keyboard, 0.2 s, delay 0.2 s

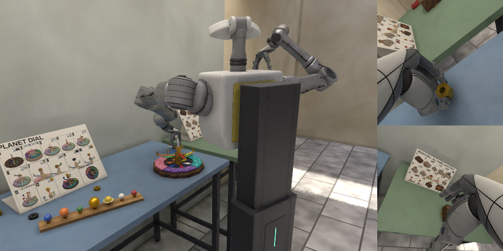R 438 90 1621, 0 100 0, -54 0 84, 104, tips 9 -10 133, 25 112 135, 7 113 135, -11 113 131. L -94 579 1651, 0 100 1, -64 1 -77, 23, tips 15 -31 134, 26 -71 136, 7 -69 135, -11 -45 61. Base. Camera 611, 0 26 97, 100 1 0

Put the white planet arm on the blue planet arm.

L> d4 r34 s36 e20 x15
